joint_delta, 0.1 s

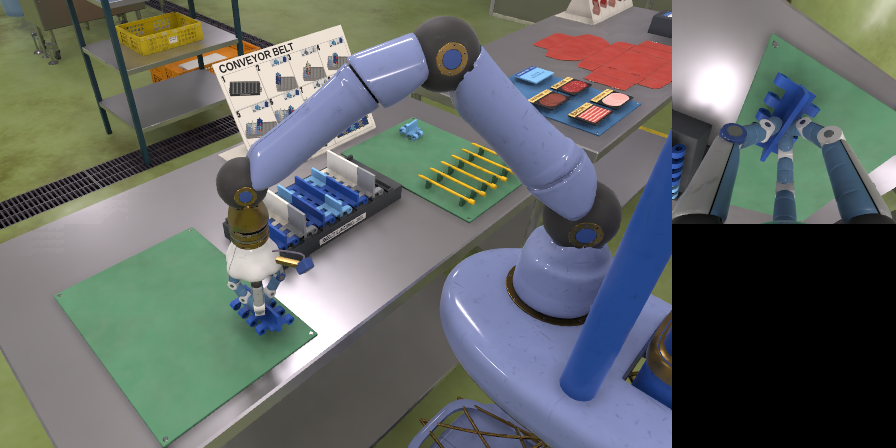R joints -34 40 22 90 -17 54 -27, 400 384 58, 0 0 -100, 4 100 0, 1, tips 0 -11 146, 5 5 145, -6 6 144. Torso joints 530. Base. Camera -137 717 725, 56 -54 -62, -69 -72 0

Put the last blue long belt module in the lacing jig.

R507475509484511541490513t500522486i480484482m518486485 B500500500
